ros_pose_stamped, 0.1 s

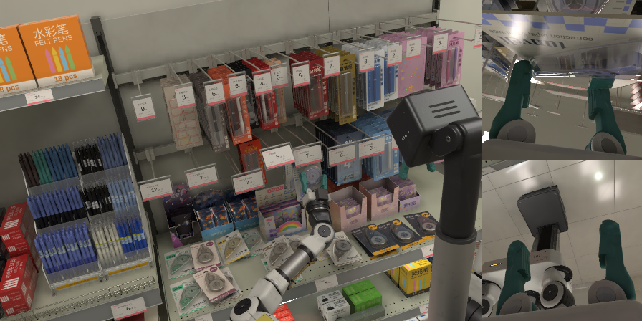R 418 -293 355, 0 0 -100, 0 -100 0, 72. L 624 -76 289, 82 -26 51, 7 93 36, 58. Camera -460 372 963, 88 -18 -45, -27 -95 -13
right_pose: {position: {x: 0.4183, y: -0.2925, z: 0.3552}, orientation: {x: 1.000, y: 0.000, z: -0.001, w: 0.000}}
right_gripper: {position: 0.0720}
left_pose: {position: {x: 0.6243, y: -0.0761, z: 0.2894}, orientation: {x: 0.179, y: 0.462, z: 0.055, w: 0.867}}
left_gripper: {position: 0.0575}

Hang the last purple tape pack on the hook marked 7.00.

right_pose: {position: {x: 0.4184, y: -0.2926, z: 0.3552}, orientation: {x: 1.000, y: 0.000, z: -0.001, w: 0.001}}
left_pose: {position: {x: 0.6271, y: -0.0767, z: 0.2873}, orientation: {x: 0.179, y: 0.461, z: 0.055, w: 0.867}}
left_gripper: {position: 0.0400}
